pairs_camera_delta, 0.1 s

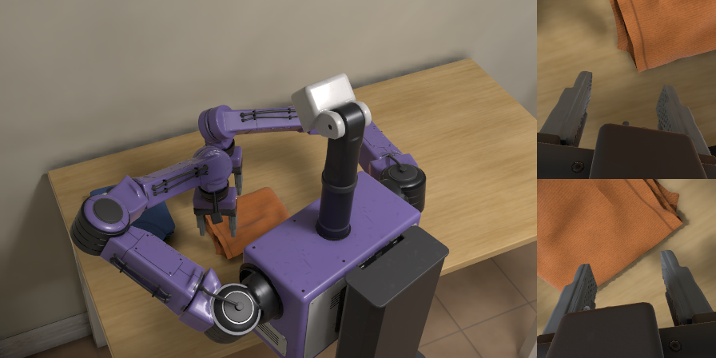R -109 22 1911, 3 72 70, -100 -2 7, 62. L -120 119 1814, 2 71 70, 100 3 -7, 62. Base. Camera 1466, 3 -71 -70

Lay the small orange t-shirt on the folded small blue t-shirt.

R: position x=-19 y=+10 z=+6 rotation rx=+0.4 ry=-7.1 rz=-8.0 | L: position x=+7 y=+8 z=+8 rotation rx=+0.1 ry=-6.9 rz=-8.4 | base forward=+0 left=+0 turn_left=+0.0
